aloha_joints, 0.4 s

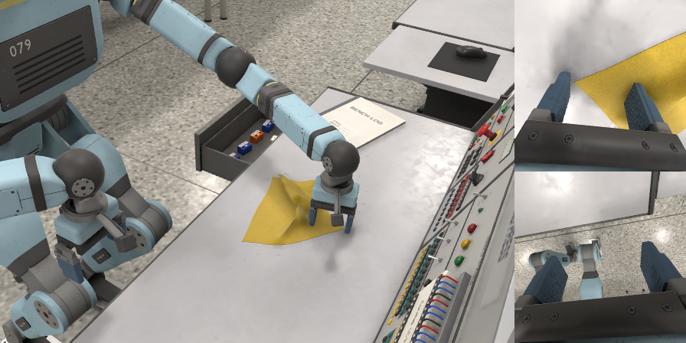R joints 80 57 -85 112 -96 89 -125, 537 -312 322, 0 0 -100, 0 -100 0, 94. L joints 65 5 -58 39 53 -87 -48, 795 136 175, 0 0 -100, -97 -25 0, 70. Torso joints 262. Camera 1088 -754 1021, -38 69 -61, 86 50 3
[1.133, 0.093, -1.017, 0.682, 0.916, -1.525, -0.835, 0.74, 1.398, 0.999, -1.490, 1.958, -1.682, 1.546, -2.185, 1.00, 0.262]

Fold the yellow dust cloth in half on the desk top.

[1.131, 0.088, -1.018, 0.670, 0.915, -1.517, -0.840, 0.74, 1.398, 0.998, -1.490, 1.957, -1.682, 1.546, -2.186, 1.00, 0.262]
